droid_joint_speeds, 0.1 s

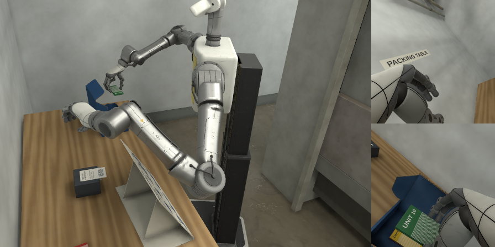R joints 38 82 -56 120 61 -39 26, 586 -356 242, 0 0 -100, 86 51 1, 50, tips 13 14 134, 26 80 135, 7 81 135, -11 47 60. L joints -4 57 26 130 87 -49 -10, 543 397 441, 53 -37 -77, -63 44 -64, 34, tips 15 -26 134, 25 -76 136, 6 -76 135, -11 -76 131. Torso joints 842. Base. Camera 163 1339 1009, -1 -87 -50, -100 -2 5

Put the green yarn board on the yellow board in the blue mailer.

[-0.19, -0.25, -0.08, -0.26, -0.28, 0.16, -0.03, 0.66, 0.000, 0.000, 0.000, 0.000, 0.000, 0.000, 0.000, 0.000, 0.000, 0.000, 0.000, 0.000, 0.00, 0.00, 0.00, 0.00, 0.00, 0.00, 0.00, 0.67, 0.000, 0.000, 0.000, 0.000, 0.000, 0.000, 0.000, 0.000, 0.000, 0.000, 0.000, 0.000, 0.000, 0.000, 0.000, 0.00]
